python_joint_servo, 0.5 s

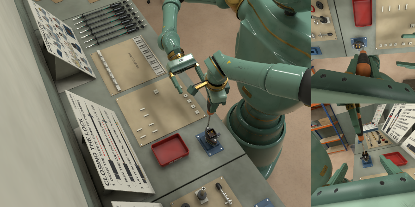R joints 60 64 -70 126 -66 40 -73, 379 -83 992, 1 93 -36, 100 -1 1, 95. L joints 141 17 -123 116 144 -71 79, 386 60 1043, 0 0 -100, -31 -95 0, 29. Torso joints 305. Base. Camera 793 514 1919, -22 -52 -82, -89 45 -5
right.servo_j([1.052, 1.116, -1.224, 2.192, -1.153, 0.694, -1.280])
right.gripper.move(0.095)
left.servo_j([2.464, 0.290, -2.140, 2.022, 2.508, -1.243, 1.384])
left.gripper.move(0.029)
torso.move(0.305)
base.move(0.000, 0.000, 0.000)

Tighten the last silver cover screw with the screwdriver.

left.servo_j([2.455, 0.288, -2.148, 2.042, 2.470, -1.212, 1.398])
left.gripper.move(0.000)
